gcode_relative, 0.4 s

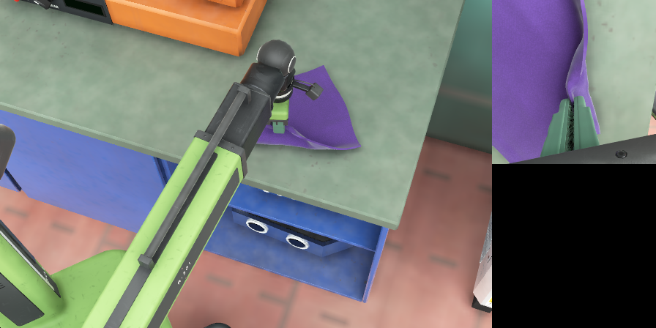R 537 385 955, 0 -1 -100, -49 -87 1, 4. Camera 194 -382 2413, 14 44 -89, 91 -42 -6

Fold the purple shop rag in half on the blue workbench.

G91 G1 X-12.2 Y75.9 Z0.0 A-0.1 B0.3 C25.6 S0.3
